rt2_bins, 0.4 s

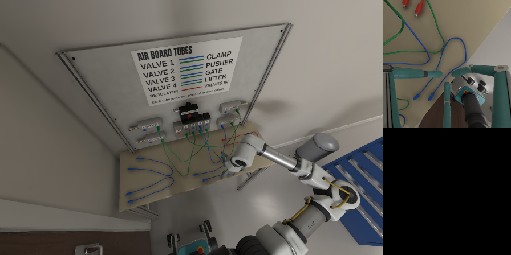R 439 -300 46, 15 1 -99, -99 -7 -15, 23, tips 0 -18 168, 16 9 168, -15 9 168. Base. Head -16 53. Camera 219 -30 863, 57 -17 -80, -28 -96 0

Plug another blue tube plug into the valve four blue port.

0 134 154 129 131 106 181 221 128 128 128 128 128 128 128 128 128 128 128 128 128 128
